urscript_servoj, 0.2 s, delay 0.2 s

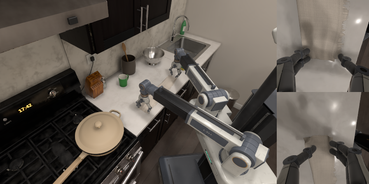R joints 82 94 109 -1 -95 143, 119 -688 52, -1 2 -100, -70 71 2, 33, tips 0 -26 146, 12 25 147, -12 25 147. L joints -50 90 226 0 -90 5, 465 -327 18, 0 -1 -100, -71 70 0, 73, tips 0 49 145, 12 -42 147, -12 -41 147. Torso joints 665. Camera 610 447 952, -9 -71 -69, -99 11 2
servoj([1.4335, 1.6401, 0.109, -0.0095, -1.6626, 2.5023]) # right
rq_move(187) # right
set_thumb([0.000, -0.026, 0.146]) # right
set_index([0.012, 0.025, 0.147]) # right
set_middle([-0.012, 0.025, 0.147]) # right
servoj([-0.8713, 1.5731, 0.226, 0.0074, -1.5704, 0.0910]) # left
rq_move(107) # left
set_thumb([0.000, 0.049, 0.145]) # left
set_index([0.012, -0.042, 0.147]) # left
set_middle([-0.012, -0.041, 0.147]) # left
set_torso([0.665])

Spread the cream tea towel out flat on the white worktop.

rq_move(186) # right
servoj([-0.8718, 1.5704, 0.220, 0.0074, -1.5700, 0.0914]) # left
rq_move(134) # left
set_thumb([0.000, 0.034, 0.145]) # left
set_index([0.012, -0.035, 0.146]) # left
set_middle([-0.012, -0.033, 0.146]) # left
